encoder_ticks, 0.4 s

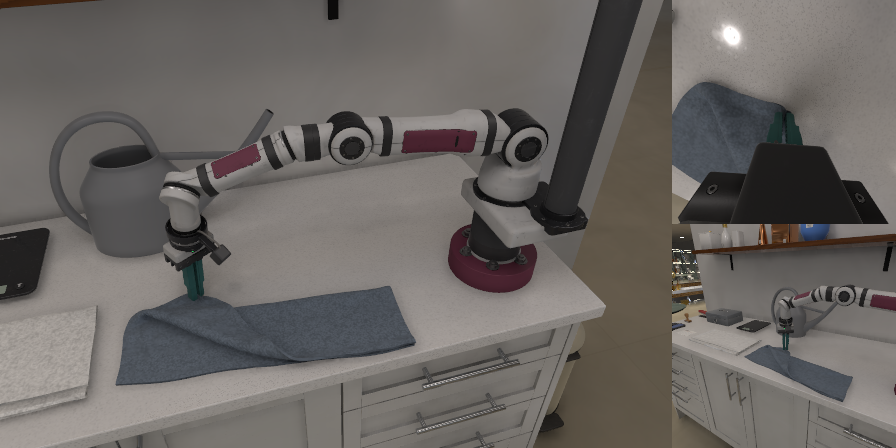R joints 6 78 32 -28 78 32, 588 -80 926, 7 -10 -99, -85 -53 0, 4. Camera 526 699 1628, -22 -77 -60, -96 28 -1
2111,2936,2407,1730,2934,2416,4

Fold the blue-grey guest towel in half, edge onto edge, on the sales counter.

2094,2857,2487,1726,2895,2413,4
